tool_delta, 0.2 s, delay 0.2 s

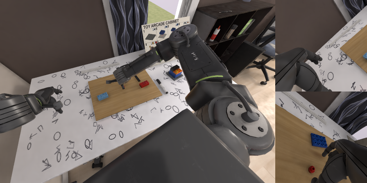R -95 534 439, 0 100 -1, -8 1 100, 36, tips 12 7 95, 13 74 99, 5 37 62, -8 34 56, -17 33 50. L -334 379 216, -7 99 16, 39 17 -90, 81, tips 12 8 104, 20 -86 105, 5 -87 105, -9 -34 55, -18 -33 50. Base. Head -33 55. Camera 1283, 0 82 58, 100 0 0

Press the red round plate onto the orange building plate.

R499500519500500500481t502511496i501486493m500500500r500499500l500500500 L500500500t500500500i500501500m500500500r500500500l500500500 B500500500
